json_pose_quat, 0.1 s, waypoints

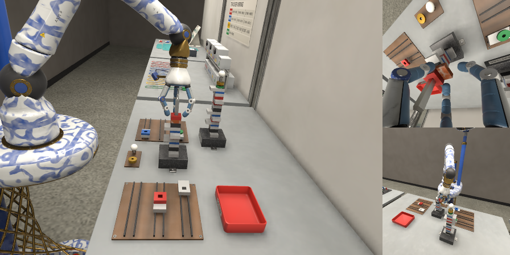R 487 100 181, 1 -24 -97, 86 49 -12, 50, tips 0 -33 147, 28 17 147, -29 17 147. Base. Camera 441 -706 513, 12 89 -43, 99 -8 10
{"arm": {"position": [0.487, 0.100, 0.181], "rotation": [0.064, 0.494, 0.860, -0.105], "gripper": 0.050, "thumb": [0.000, -0.033, 0.147], "index": [0.028, 0.017, 0.147], "middle": [-0.029, 0.017, 0.147]}, "base": [0.000, 0.000, 0.000]}

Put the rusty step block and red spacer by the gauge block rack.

{"arm": {"position": [0.487, 0.100, 0.172], "rotation": [0.063, 0.497, 0.859, -0.105], "thumb": [0.000, -0.032, 0.147], "index": [0.029, 0.016, 0.147]}, "base": [0.001, 0.000, 0.000]}
